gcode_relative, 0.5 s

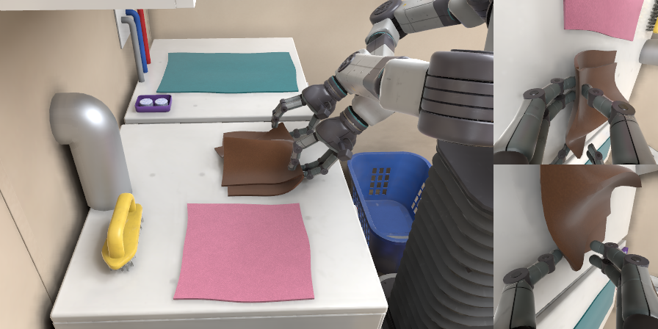R 538 -205 38, 73 -1 -68, 68 -2 73, 39, tips 0 -28 146, 12 28 147, -12 27 147. L 521 -34 40, 64 -1 -77, 77 -2 64, 4, tips 0 15 147, 12 -7 148, -12 -6 148. Camera 663 720 631, -2 -79 -61, -100 3 0

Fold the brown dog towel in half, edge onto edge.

T1 G91 G1 X7.0 Y8.2 Z-5.3 A-0.3 B-3.7 C0.0 S17.3
T1 M100 (thumb) 0.0 8.4 0.0
T1 M100 (index) 0.0 -7.8 -0.3
T1 M100 (middle) 0.0 -8.0 0.0
T2 G91 G1 X0.0 Y0.0 Z0.0 A0.0 B0.0 C0.0 S0.0
